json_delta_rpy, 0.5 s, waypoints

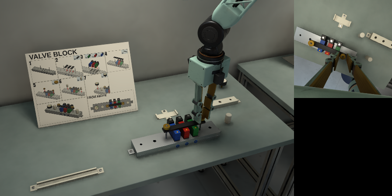R 417 -432 109, 0 0 -100, -97 -26 0, 33. Camera 928 338 823, -28 -76 -58, -94 34 1

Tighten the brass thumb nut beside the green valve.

{"arm": {"position": {"x": -0.1, "y": 0.1, "z": 0.1}, "rotation": {"roll": 0.0, "pitch": 0.0, "yaw": -0.5}, "grip": 0.00}}
